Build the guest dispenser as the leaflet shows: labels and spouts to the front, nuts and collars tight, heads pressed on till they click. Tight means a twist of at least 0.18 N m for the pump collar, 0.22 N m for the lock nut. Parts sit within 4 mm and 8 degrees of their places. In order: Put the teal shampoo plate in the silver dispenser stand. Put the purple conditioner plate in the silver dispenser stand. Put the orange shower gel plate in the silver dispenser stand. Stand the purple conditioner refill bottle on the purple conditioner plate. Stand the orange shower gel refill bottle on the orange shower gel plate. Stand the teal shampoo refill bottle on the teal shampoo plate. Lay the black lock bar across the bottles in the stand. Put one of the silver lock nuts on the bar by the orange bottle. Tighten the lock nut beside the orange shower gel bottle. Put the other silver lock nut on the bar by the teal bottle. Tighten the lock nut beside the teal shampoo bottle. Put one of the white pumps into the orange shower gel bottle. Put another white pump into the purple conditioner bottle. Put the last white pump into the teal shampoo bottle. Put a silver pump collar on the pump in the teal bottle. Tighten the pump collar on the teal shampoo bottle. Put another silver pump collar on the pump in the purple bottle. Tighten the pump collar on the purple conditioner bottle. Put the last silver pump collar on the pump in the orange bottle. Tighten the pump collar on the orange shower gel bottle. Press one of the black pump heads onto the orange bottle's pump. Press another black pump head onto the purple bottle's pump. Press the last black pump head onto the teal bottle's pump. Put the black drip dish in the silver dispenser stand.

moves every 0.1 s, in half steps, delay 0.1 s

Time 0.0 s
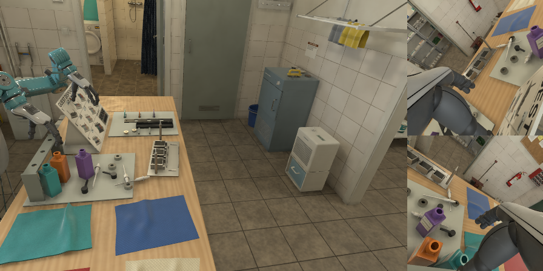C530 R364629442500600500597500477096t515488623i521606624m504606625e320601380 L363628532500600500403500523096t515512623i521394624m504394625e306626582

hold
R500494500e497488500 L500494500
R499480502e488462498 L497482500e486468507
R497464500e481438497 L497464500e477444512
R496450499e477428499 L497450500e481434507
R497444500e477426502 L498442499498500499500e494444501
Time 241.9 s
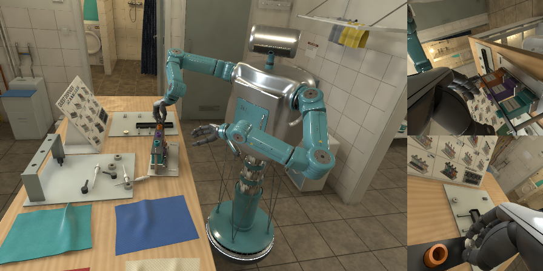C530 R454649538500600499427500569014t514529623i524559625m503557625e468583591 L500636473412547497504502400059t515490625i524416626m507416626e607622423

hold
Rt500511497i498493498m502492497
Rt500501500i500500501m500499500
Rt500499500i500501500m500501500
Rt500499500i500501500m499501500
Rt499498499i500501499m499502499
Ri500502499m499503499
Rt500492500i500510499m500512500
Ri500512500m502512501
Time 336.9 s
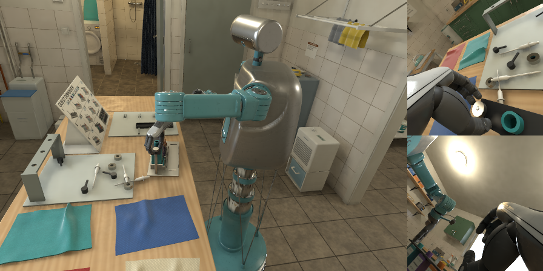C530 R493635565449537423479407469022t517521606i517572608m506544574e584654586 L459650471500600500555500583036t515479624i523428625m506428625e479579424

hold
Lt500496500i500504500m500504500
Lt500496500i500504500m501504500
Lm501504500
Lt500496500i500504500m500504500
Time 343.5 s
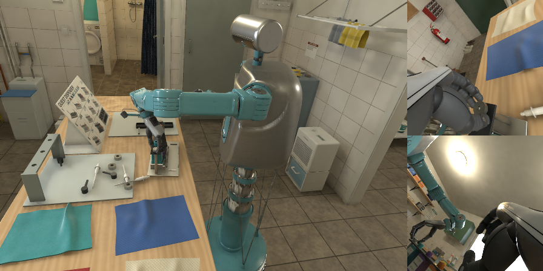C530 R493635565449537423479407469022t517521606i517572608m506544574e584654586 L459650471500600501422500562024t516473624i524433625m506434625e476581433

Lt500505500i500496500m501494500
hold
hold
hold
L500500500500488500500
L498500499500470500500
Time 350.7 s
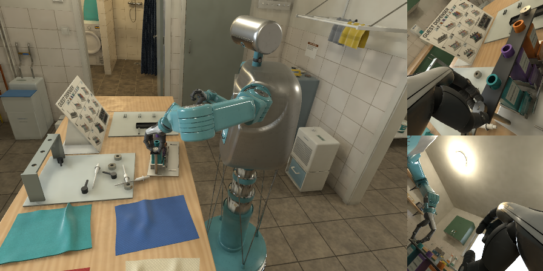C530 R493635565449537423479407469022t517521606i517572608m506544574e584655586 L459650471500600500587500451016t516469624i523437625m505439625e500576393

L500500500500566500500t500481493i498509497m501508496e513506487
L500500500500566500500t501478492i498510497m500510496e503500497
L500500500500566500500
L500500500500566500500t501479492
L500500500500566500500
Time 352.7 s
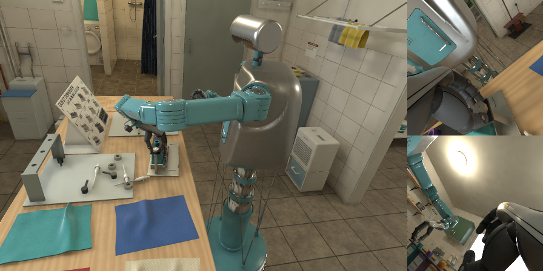C530 R493635565449537423479407469022t517521606i517572608m506544574e584655586 L459650471500600501403501477016t515469624i524438625m506438625e480583420

L500500500499566502500e487492541
L500498500499566502500e489494538
L501498498499566502500t501480493i499508497m500508496e491492532
L501500498499564502500t501483495i499507498m500507497e493490528
L500500500499552502500t500484495
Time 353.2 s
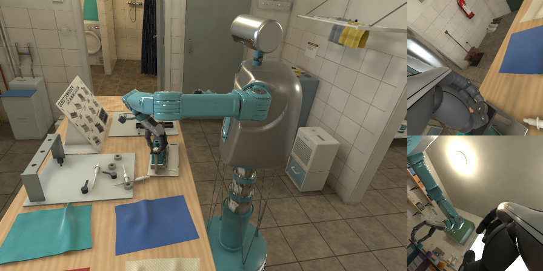C530 R493635565449537423479407469022t517521606i517572608m506544574e584654586 L459650471500600501407500536016t515469624i524438625m506438625e477581430

L500498500499538502500t501481494i498508498m499508497
L500500500500522500500t500485495i498507498m500506497
hold
hold
hold
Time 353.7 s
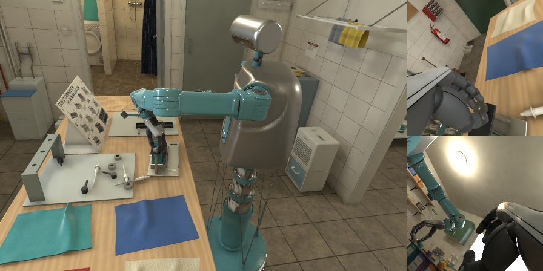C530 R493635565449537423479407469022t517521606i517572608m506544574e584655586 L459650471500600501422500562016t515469624i524437625m506438625e476580433

Lt500492498i499504499m500504499
Lt500499500i500501500m500501500
Lt500501500i500499500m500499500
Lt500501500i500498500m500498500
L500500500t500502500i500498500m500497500
Lt500502500i500497500m500497500
Lt500508500i500492500m500491500
Li500493500
Lm500494500
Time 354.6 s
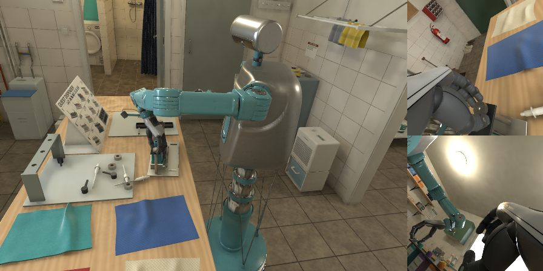C530 R493635565449537423479407469022t517521606i517572608m506544574e584655586 L459650471500600501422500562026t515474624i524432626m506433625e476580433

Lt500502500
hold
hold
L500500500500492500500
L500500497500474500500
L500500497500450500500
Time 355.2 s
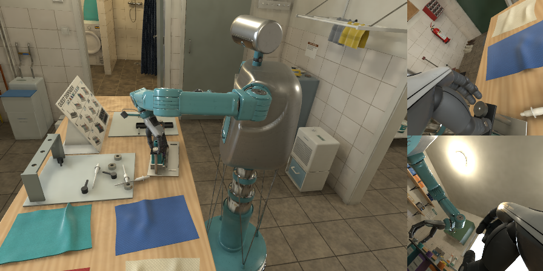C530 R493635565449537423479407469022t517521606i517572608m506544574e584655586 L459650471500600501420500561037t515479625i524427626m506427625e476580433

L500500500500428500500e506506474
L500502500500414500500e511504462
L500500500500408500500e515506450
L500502500501406498500e520506441
L500500500501406498500e527504434
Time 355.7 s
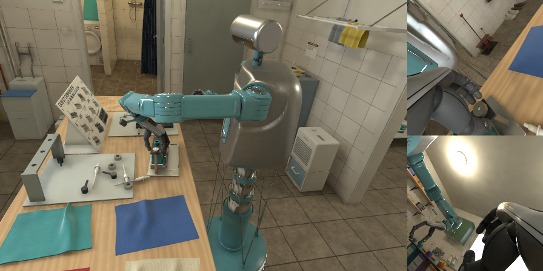C530 R493635565449537423479407469022t517521606i517572608m506544574e584654586 L459650471499600500400499500037t515479625i524427626m506427625e478582425

L498500499500406500500e532502428
L498498499500406500500e538498427
L500498500500408500500e545494428
L502498501502408501500e549492429
L503500500502408501500e551490433
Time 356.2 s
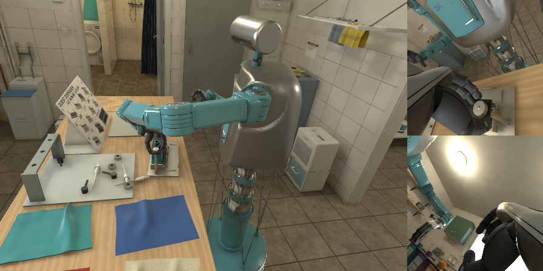C530 R493635565449537423479407469022t517521606i517572608m506544574e584655586 L459650471500600499435499424037t515479625i524427626m506427625e487582407

Re500498503 L501500498503406500500e553484440
L500498500503410500500
L500500500500418500500
L500502500500426500500
L500500503500432500500
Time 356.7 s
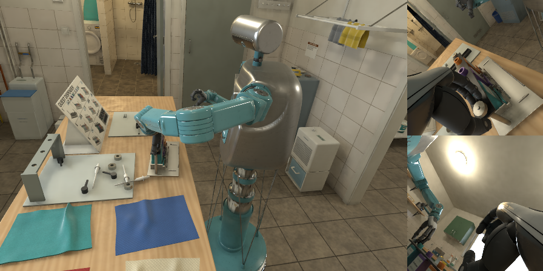C530 R494635565449537423479407469022t517521606i517572608m506544574e584655586 L459650471500600499511499401037t515479625i524427626m506427625e499577393

Re502500501 L503500503501436498500e518502484
Re500500500 L503498500501438498500e517528483
L500500497500430500500e514546483
Re498500499 L497500500499420502500e498544499
L496500502502412501500
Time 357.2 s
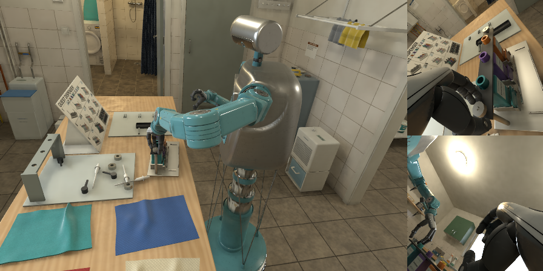C530 R494635565449537423479407469022t517521606i517573608m506544574e584655586 L460650471501600500566499424037t515479625i524427626m506427625e504580389

L496498502502408501500
L498502499500406500500
L498500499499404502500e439512564
L500500500499404502500e434508575
L499500502499406502500e436504582
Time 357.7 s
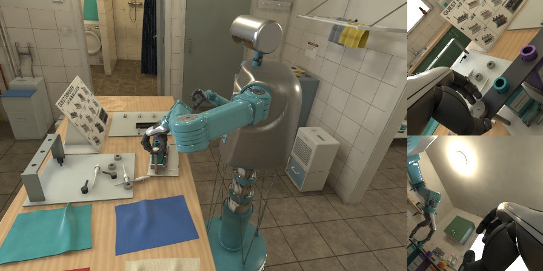C530 R493635565449537423479407469022t517521606i517572608m506544574e584655586 L459650471501600501600499498037t515479625i524427625m506427625e494586398

L500502500498406499500e445508584
L500500500498406499500e452492585
L502500501498418499500e461474577
L502500501497436497500e473464561
L502500501498460499500e484474538
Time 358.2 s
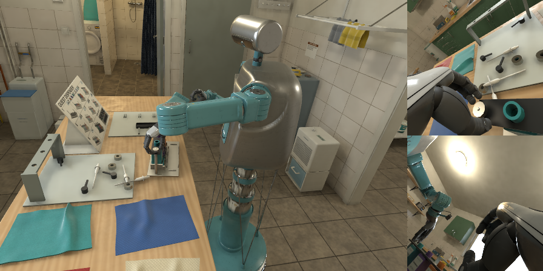C530 R493635565449537423479407469022t517521606i517572608m506544574e584655586 L459650471499600501570500572037t515479625i524427625m506427625e481585418

Le494486516
L501500498498496499500
hold
L500502500
Lt500496500i500504500m500503500
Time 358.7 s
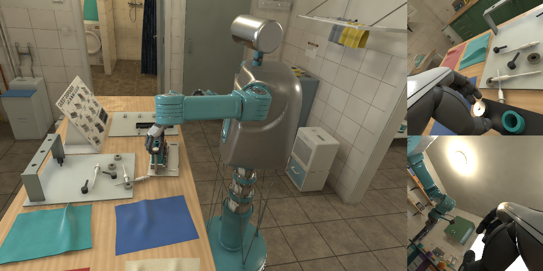C530 R494635565449537423479407469022t517521606i517572608m506544574e584654586 L459650471500600500555500583037t515479625i524427625m506427625e479581423

Lt500494500i500505500m500505500
Lt500494500i500505500
Lt500495500i500506500m500505500
Lt500495500i500505500m500505500
Lt500496500i500506500m500505500
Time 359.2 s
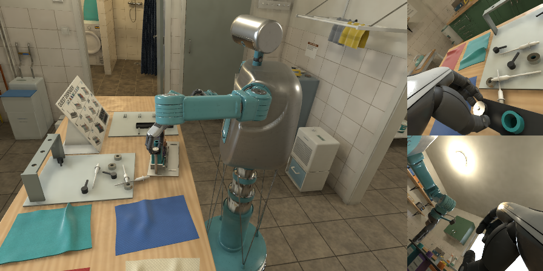C530 R493635565449537423479407469022t517521606i517572608m506544574e584655586 L459650471500600500555500583025t515473625i524433626m506432625e479581423

Lt500496500i500506500m500505500
Lt500501500i500501500m500505500
Lt500493498i499504499m500502499
Lt501484495i498507497m500505497
Lt502478493i498510496m499507496
Lt501483495i499508497m500506497
Li499509497m500507497
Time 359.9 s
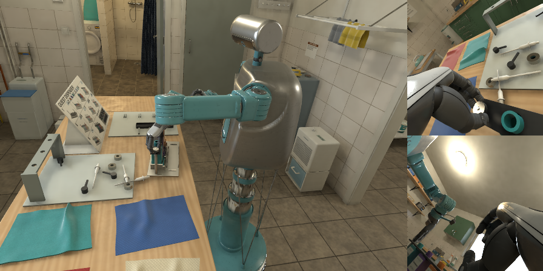C530 R493635565449537423479407469022t517521606i517572608m506544574e584655586 L459650471500600500556500583017t515469624i524437625m506437625e479581423

Lt502483495
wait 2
L501500498500514500500
L501500498500530500500
L500500497500546500500
L498500499500558500500
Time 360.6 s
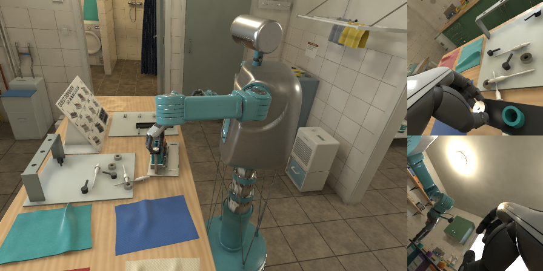C530 R493635565449537423479407469022t517521606i517572608m506544574e584655586 L459650471500600500567500574016t516469624i525438625m507437625e480581422

L498498499500564500500t501481493i498510497m499508497e523484451
L498498499502566501500t501479493i497511497m499509497e528482448
L498500499502566501500t501477491i497512496m499510496e533486445
L498500499500566500500t501477492
L498500499500566500500
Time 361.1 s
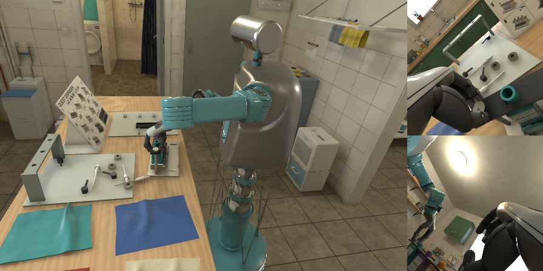C530 R493635565449537423479407469022t517521606i517572608m506544574e584655586 L459650471500600500597500525016t517469624i524438625m505438625e486577409

L498500499500566500500
L498500499500566500500
L498500499502566501500e543492455
L498500499502566501500e541492461
L498500499500566500500t499478492e537504466
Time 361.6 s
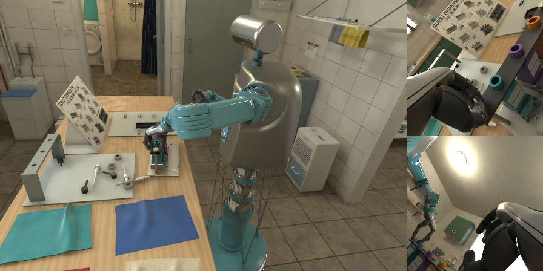C530 R494635565449537423479407469022t517521606i517572608m506544574e584655586 L459650471500600500594500466015t517469624i524438625m505438624e497576396

L498500499501568498500e529504475
L498500499501566498500e520504483
L498500499500566500500e511506491
L498500499500566500500e503506497
L498500499500566500500
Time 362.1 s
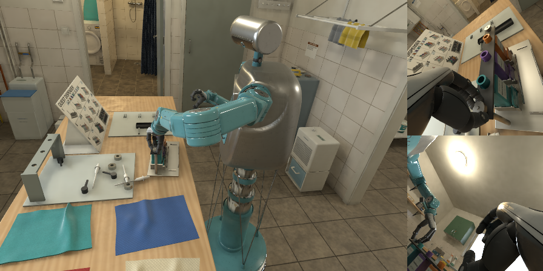C530 R493635565449537423479407469022t517521606i517572608m506544574e584655586 L459650471500600499557500418015t516468624i524438625m505438624e503577390

L498500499500566500500
L500500500500566500500
L499500502501566498500
L499500502501566498500
L499500502500566500500
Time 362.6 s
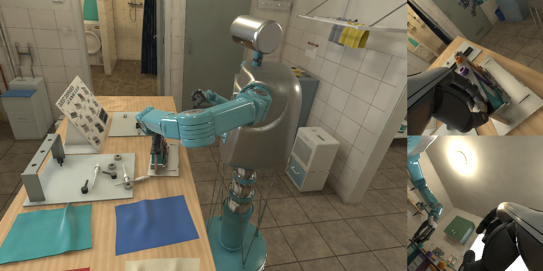C530 R493635565449537423479407469022t517521606i517572608m506544574e584655586 L459650471500600500501500400015t516468624i524438625m505438624e500580393

L499500502500568500500
L499500502500566500500e464506540
L500500503500552500500e469500537
L500500503499538502500
L502500501500522500500
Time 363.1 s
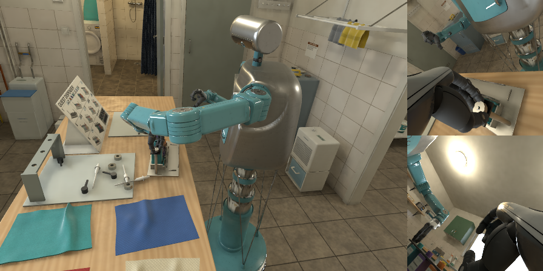C530 R493635565449537423479407469022t517521606i517572608m506544574e584655586 L459650471500600501450501413015t516468624i524438625m505438624e491583401

L502500501500508500500t499478492i498512496m501509497
hold
hold
L502500501499510502500
L502500501499524502500
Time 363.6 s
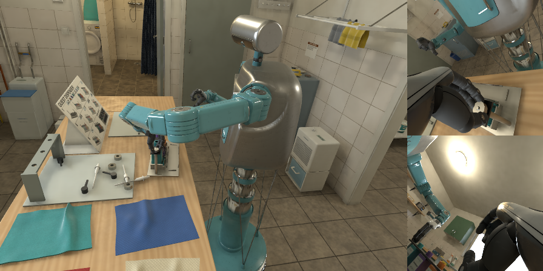C530 R493635565449537423479407469022t517521606i517572608m506544574e584655586 L459650471500600501444501417015t515468624i524438625m506438625e490583403

L500500500498538499500
L500500500498548499500
L502500501499552502500e474498541
L502500501499552502500e475494542
L502500501499554502500e477496543
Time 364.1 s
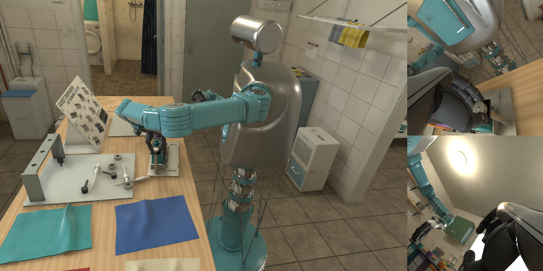C530 R493635565449537423479407469022t517521606i517572608m506544574e584655586 L459650471500600501417500445015t514468624i524438625m506438625e485584411

L500500500500552500500
L500500500498542499500
L502500501497532500500
L502500501499518502500t501480493i498511496m500509496
Lt502478492i498512496m500510495
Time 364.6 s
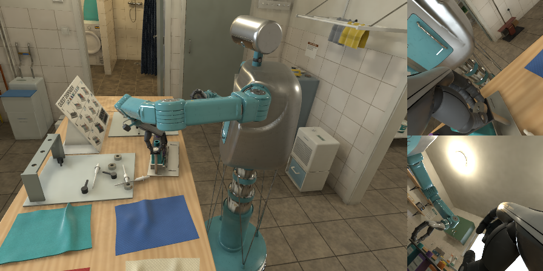C530 R493635565449537423479407469022t517521606i517572608m506544574e584655586 L459650471500600501402501480015t514469624i524438625m506438625e480584420

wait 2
Lt500489496i498506498m500505498
Lt499500500i499500500m500500501
Lt500501500i500499500m500499500
Lt500501500i500498500m500498500
Lt500501500i500498500m500497500
Lt500502500i500497500m500497500
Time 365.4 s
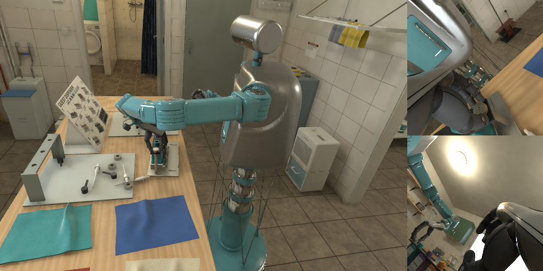C530 R493635565449537423479407469022t517521606i517572608m506544574e584655586 L459650471500600501402500481019t514472624i525437625m506436625e480584420

Lt500508500i500490500m500491500
Li499491500m500493500
Lt501506500
Lt501502500
hold
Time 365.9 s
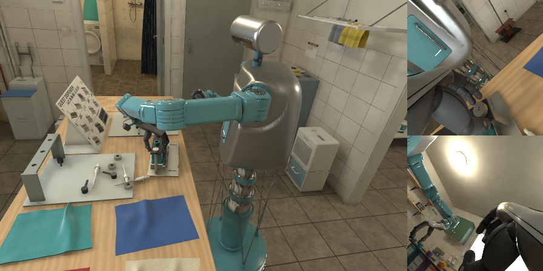C530 R493635565449537423479407469022t517521606i517572608m506544574e584655586 L459650471500600501402500480036t514479624i524427625m506428625e480584420

hold
L500500500500490500500
L500500500500474500500
L501500498500452500500e515496466
L501500498500430500500e525494448
L500498500500418500500e535496436
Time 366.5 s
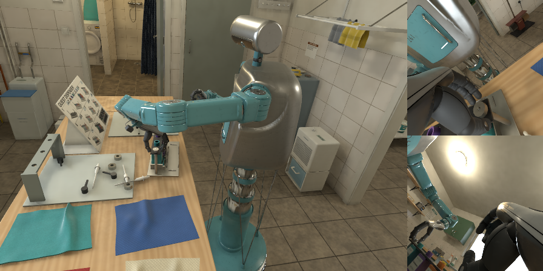C530 R493635565449537423479407469022t517521606i517572608m506544574e584655586 L459650471500600500407500463037t515479624i524427625m506428625e482584416

L500500500500414500500e541498432
L498498499501412498500e545494434
L500500500501412498500e550492437
L500500500502412501500e549488445
L500500500502412501500e545482452
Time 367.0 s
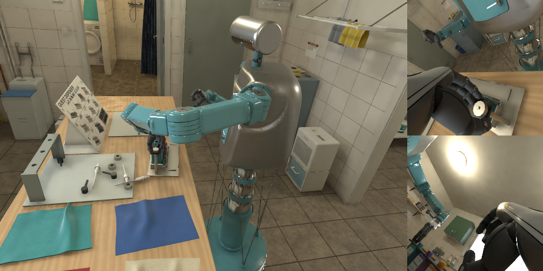C530 R493635565449537423479407469022t517521606i517572608m506544574e584655586 L459650471500600499461500408037t515479624i524427625m506428625e492582400

L501502498500416500500
L500502500500424500500m500499500
L502500501503430500500
Re500498500 L504500501503432500500e518498484
L502500501501432498500e517524486
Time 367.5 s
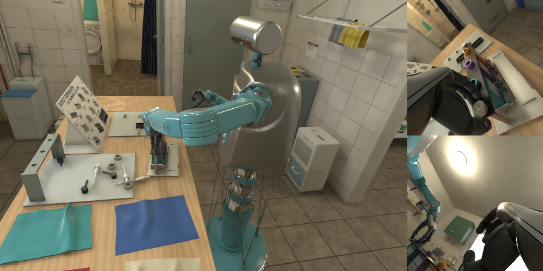C530 R493635565449537423479407469022t517521606i517572608m506544574e584656586 L459650471500600500532500405037t515479624i524427625m506427625e502577391

L499500502500428500500e511538491
L497500500500420500500e499534502
L497498500500414500500
L497500500502412501500
L497500500500420503500
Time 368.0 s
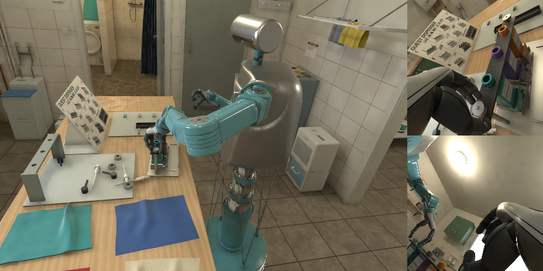C530 R494635565449537423479407469022t517521606i517572608m506544574e584654586 L460650471501600500585499447037t515479624i524427625m506427625e503584390

L497498500499436502500
L500498500500458500500e469502531
L500500500500480500500
hold
hold
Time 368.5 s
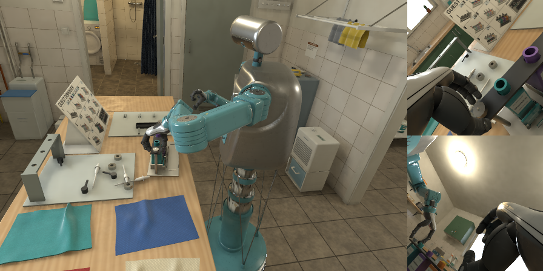C530 R493635565449537423479407469022t517521606i517572608m506544574e584655586 L459650471500600501600500493037t515479624i524427625m506427625e495587397

hold
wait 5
Lt500498500i500502500m500501500
Lt500495500i500505500m500505500
Lt500495500
Lt500495500i500505500m500505500
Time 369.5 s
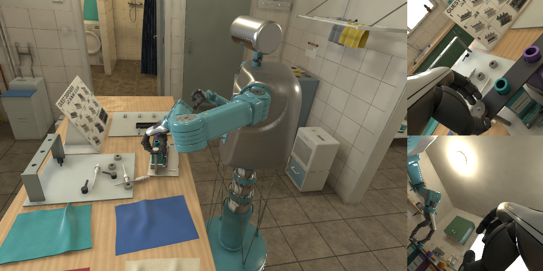C530 R493635565449537423479407469022t517521606i517572608m506544574e584655586 L459650471500600501600500493032t515477624i524430625m506430625e495587397

Lt500495500i500505500m500505500
Lt500496500i500505500m500505500
Lt500496500i500505500m500505500
Lt500501500i500505500m500505500
Li500505500m501500500
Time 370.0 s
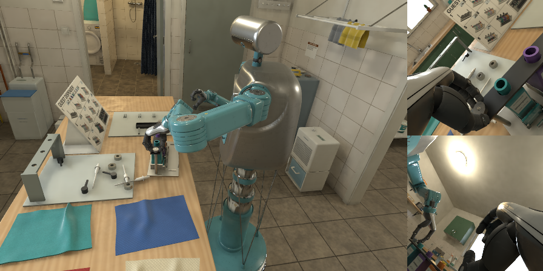C530 R493635565449537423479407469022t517521606i517572608m506544574e584655586 L459650471500600501600500493020t515472625i524437626m506436625e495587397

Lt500495499i500502499m500502499
Lt501483495i499505498m500506497
Lt502476493i498508497m499509496
Lt502479493m499509496
Li498509497m499510496
hold
Lt501479493i499510497
L498500499500504500500m500511496
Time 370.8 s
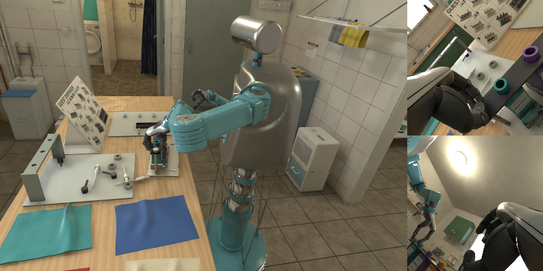C530 R493635565449537423479407469022t517521606i517572608m506544574e584655586 L459650471500600501600500493017t516470624i523438625m506437625e495587397

L498500499500516500500t502478492i498511496
L498500499500528500500
L500500497500534500500t502475491i498511496m499512495
L500498497500528500500t501472489i498513495m499513494
L498498499500516500500
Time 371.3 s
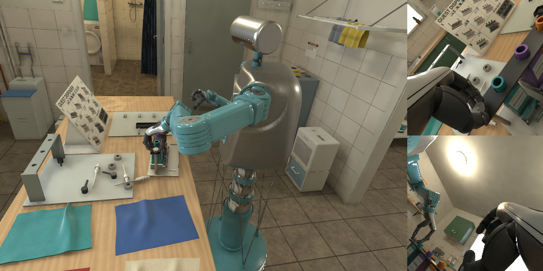C530 R493635565449537423479407469022t517521606i517572608m506544574e584655586 L459650471500600500597500476016t517470624i524438625m507438625e498586394

hold
Lt500473489
hold
hold
L500498500500510500500
L501498498500524500500
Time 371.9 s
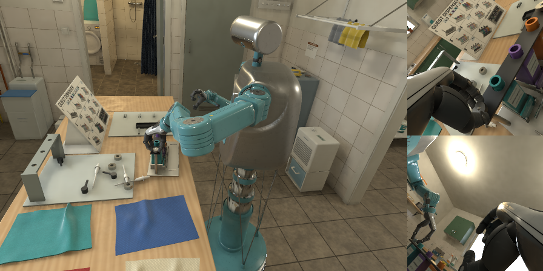C530 R493635565449537423479407469022t517521606i517572608m506544574e584655586 L459650471500600500595500469016t517469624i524439625m506438625e500586393

L501498498500532500500
L501498498500532500500
L501498498500522500500t499474489
Le504492498
hold
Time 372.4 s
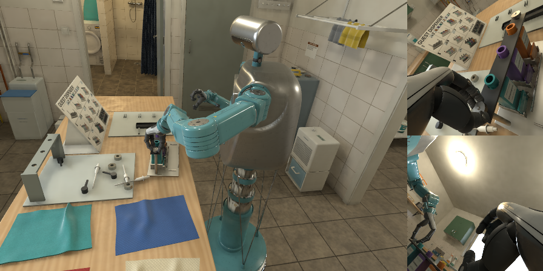C530 R493635565449537423479407469022t517521606i517572608m506544574e584655586 L459650471500600500585500448016t517469624i524438625m506438625e503585390

hold
hold
L500500500500514500500t498474490
L500500500500528500500
L501500498500534500500
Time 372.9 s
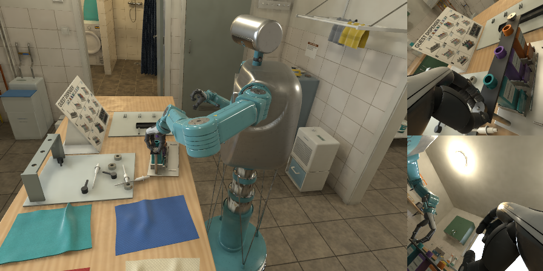C530 R493635565449537423479407469022t517521606i517572608m506544574e584654586 L459650471500600500581500442016t516469624i524439625m506438625e503584389

L501500498500530500500
L500500497500518500500
L498500499500508500500
hold
hold
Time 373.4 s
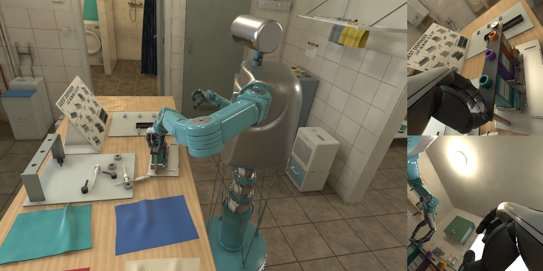C530 R494635565449537423479407469022t517521606i517572608m506544574e584654586 L459650471499600501569501428016t515469624i524439625m506437625e505583388

L501500498498512499500
L501500498498526499500
L498500499500532500500
L498500499500532500500
L498500499500520500500
